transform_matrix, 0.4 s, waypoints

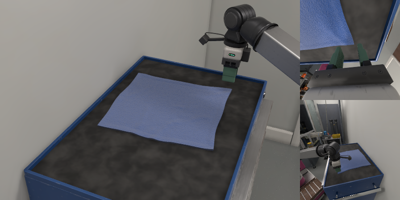R 906 293 62, -2 3 -100, 75 -66 -3, 40. Camera 63 907 610, 78 -32 -54, -37 -93 2
matrix: 0.660 0.751 -0.017 0.906 0.751 -0.659 0.032 0.293 0.013 -0.034 -0.999 0.062; gripper: 0.040

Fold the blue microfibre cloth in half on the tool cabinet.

matrix: 0.654 0.756 -0.029 0.911 0.757 -0.653 0.026 0.289 0.001 -0.039 -0.999 0.016
